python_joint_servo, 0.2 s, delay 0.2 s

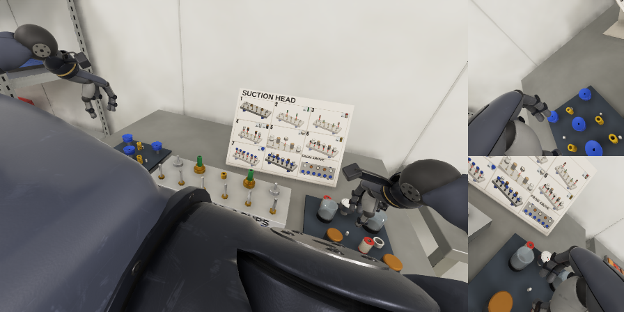R joints 45 92 -56 122 61 -50 43, 459 -405 105, 1 0 -100, 100 -2 1, 33, tips 15 23 124, 24 71 125, 6 70 125, -10 40 66, -21 39 60. L joints 54 78 -39 115 70 -75 32, 506 380 204, 0 0 -100, -100 2 0, 52, tips 15 -13 124, 24 -80 125, 6 -80 125, -10 -40 66, -21 -39 60. Torso joints 705. Base. Camera 20 -189 489, 81 21 -55, 30 -95 8
right.servo_j([0.787, 1.613, -0.971, 2.129, 1.066, -0.871, 0.743])
right.gripper.move(0.033)
right.move_thumb(0.015, 0.023, 0.124)
right.move_index(0.024, 0.071, 0.125)
right.move_middle(0.006, 0.070, 0.125)
right.move_ring(-0.010, 0.040, 0.066)
right.move_little(-0.021, 0.039, 0.060)
left.servo_j([0.937, 1.363, -0.688, 2.009, 1.223, -1.309, 0.567])
left.gripper.move(0.052)
left.move_thumb(0.015, -0.013, 0.124)
left.move_index(0.024, -0.080, 0.125)
left.move_middle(0.006, -0.080, 0.125)
left.move_ring(-0.010, -0.040, 0.066)
left.move_little(-0.021, -0.039, 0.060)
torso.move(0.705)
base.move(0.000, 0.000, 0.000)

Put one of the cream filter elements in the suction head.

right.servo_j([0.711, 1.685, -1.048, 2.019, 1.117, -0.663, 0.627])
right.move_thumb(0.015, 0.022, 0.124)
right.move_middle(0.006, 0.071, 0.125)
right.move_little(-0.021, 0.039, 0.059)
left.servo_j([0.936, 1.363, -0.688, 2.008, 1.223, -1.308, 0.566])
left.move_index(0.024, -0.080, 0.126)
left.move_ring(-0.010, -0.040, 0.067)
left.move_little(-0.022, -0.039, 0.060)
